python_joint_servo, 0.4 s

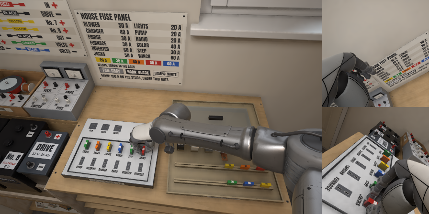R joints 59 47 -81 97 90 -34 -30, 603 -90 53, 0 5 -100, 14 99 4, 6, tips 16 37 134, 25 59 136, 7 59 136, -11 46 60. L joints 98 41 -48 93 69 -106 66, 688 70 619, 0 0 -100, -100 0 0, 104, tips 9 10 133, 25 -112 135, 7 -113 135, -11 -113 131. Torso joints 834. Base. Camera 257 -187 711, 65 4 -76, 2 -100 -3
right.servo_j([1.035, 0.819, -1.421, 1.701, 1.564, -0.592, -0.515])
right.gripper.move(0.006)
right.move_thumb(0.016, 0.037, 0.134)
right.move_index(0.025, 0.059, 0.136)
right.move_middle(0.007, 0.059, 0.136)
right.move_ring(-0.011, 0.046, 0.060)
left.servo_j([1.708, 0.719, -0.843, 1.630, 1.209, -1.842, 1.144])
left.gripper.move(0.104)
left.move_thumb(0.009, 0.010, 0.133)
left.move_index(0.025, -0.112, 0.135)
left.move_middle(0.007, -0.113, 0.135)
left.move_ring(-0.011, -0.113, 0.131)
torso.move(0.834)
base.move(0.000, 0.000, 0.000)

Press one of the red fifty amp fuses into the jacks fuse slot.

right.servo_j([1.054, 0.843, -1.410, 1.738, 1.563, -0.610, -0.486])
right.gripper.move(0.024)
right.move_thumb(0.015, 0.028, 0.134)
right.move_index(0.025, 0.073, 0.136)
right.move_middle(0.007, 0.070, 0.135)
right.move_ring(-0.011, 0.045, 0.066)
